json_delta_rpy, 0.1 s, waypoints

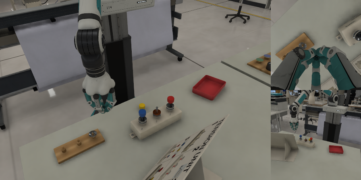R 639 -266 146, 0 0 -100, 99 10 0, 8, tips 0 -12 147, 12 -4 147, 8 10 147, -6 9 147, -10 -3 147. Camera 1174 -368 628, -73 31 -61, 43 90 -5

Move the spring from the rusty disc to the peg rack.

{"arm": {"position": {"x": -18.5, "y": -89.2, "z": -34.5}, "rotation": {"roll": -0.2, "pitch": 0.1, "yaw": 0.5}, "grip": 0.00, "thumb": {"thumb_x": 0.0, "thumb_y": 9.8, "thumb_z": -5.2}, "index": {"index_x": -12.6, "index_y": 3.8, "index_z": -7.5}, "middle": {"middle_x": -7.9, "middle_y": -10.6, "middle_z": -8.1}, "ring": {"ring_x": 8.6, "ring_y": -12.1, "ring_z": -8.1}, "little": {"little_x": 12.6, "little_y": 4.7, "little_z": -7.9}}}
